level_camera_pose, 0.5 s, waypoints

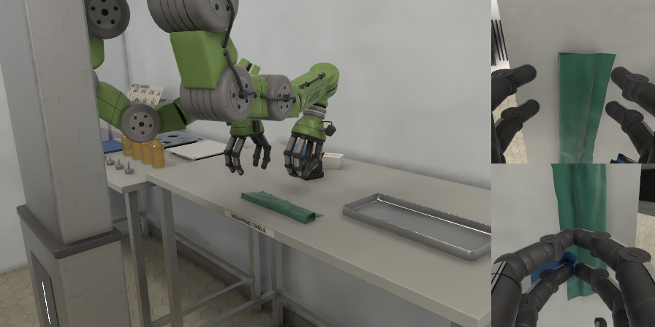R 128 349 1149, -30 93 -23, -79 -37 -50, 0, tips 19 -5 147, 18 5 148, -18 8 148, -18 -6 148. L -7 347 1212, 0 100 -1, 78 1 62, 65, tips 18 41 147, 18 -41 147, -18 -41 147, -18 41 147. Base. Camera 1321, -1 27 96, 100 4 0
R532587537470593477421463450000t500500500i500500500m500500500r500500500 L498587553500600499578501562065t500500500i500500500m500500500r500500500 B500500500

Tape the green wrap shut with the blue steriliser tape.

R531589536467590474429457444000t500516492i500477487m500476487r500525486 L498587553499600499578501562065
